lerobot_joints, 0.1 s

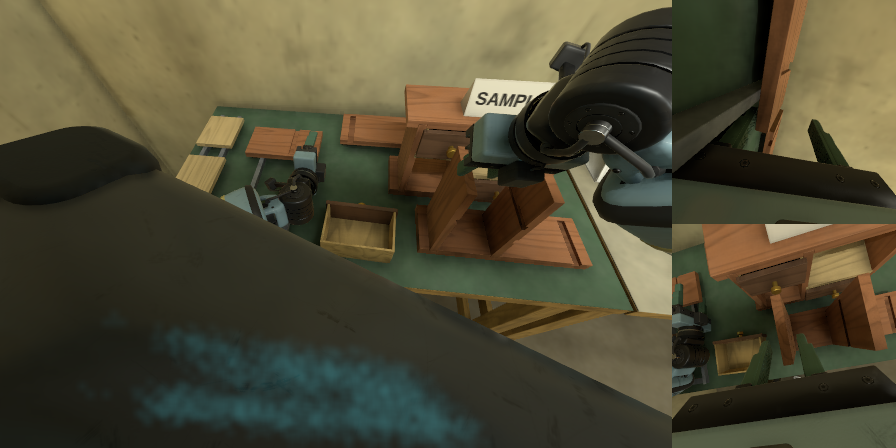R joints 91 21 -63 114 -120 101 59, 474 -28 242, 43 19 -88, 38 -93 -2, 36. L joints 32 38 -41 102 -42 -60 -3, 571 338 47, 92 36 -16, 15 6 99, 71. Torso joints 478. Base. Head 28 58. Camera 123 32 535, 47 25 -85, 47 -88 0
{"right_j1.pos": 91.5, "right_j2.pos": 21.1, "right_j3.pos": -63.2, "right_j4.pos": 113.8, "right_j5.pos": -120.4, "right_j6.pos": 100.7, "right_j7.pos": 58.7, "right_grip.pos": 32, "left_j1.pos": 32.0, "left_j2.pos": 38.1, "left_j3.pos": -40.7, "left_j4.pos": 101.8, "left_j5.pos": -41.7, "left_j6.pos": -60.3, "left_j7.pos": -3.4, "left_grip.pos": 65, "t1.pos": 478.4, "forward.pos": 0.0, "left.pos": 0.0, "turn_left.pos": 0.0, "pan.pos": 28.0, "tilt.pos": 58.0}

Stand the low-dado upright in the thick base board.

{"right_j1.pos": 91.5, "right_j2.pos": 21.0, "right_j3.pos": -63.2, "right_j4.pos": 113.7, "right_j5.pos": -120.3, "right_j6.pos": 100.6, "right_j7.pos": 58.6, "right_grip.pos": 32, "left_j1.pos": 33.0, "left_j2.pos": 37.7, "left_j3.pos": -40.5, "left_j4.pos": 100.2, "left_j5.pos": -41.4, "left_j6.pos": -59.2, "left_j7.pos": -3.3, "left_grip.pos": 65, "t1.pos": 478.3, "forward.pos": 0.0, "left.pos": 0.0, "turn_left.pos": 0.0, "pan.pos": 28.2, "tilt.pos": 58.0}
